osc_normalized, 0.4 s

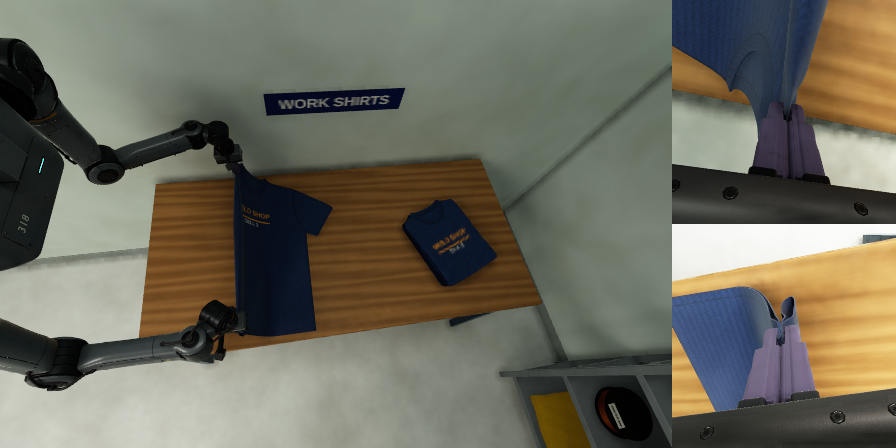R 384 -232 191, 8 -1 -100, -100 0 -8, 4. L 383 391 191, 8 0 -100, -100 0 -8, 4. Base. Camera 586 -414 1271, 14 43 -89, 99 -15 8

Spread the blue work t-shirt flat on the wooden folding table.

[-0.165, -0.007, -0.149, 0.013, -0.119, 0.000, 0.98, -0.171, 0.002, -0.152, -0.010, -0.124, 0.001, 1.00, 0.000, 0.000, 0.000]
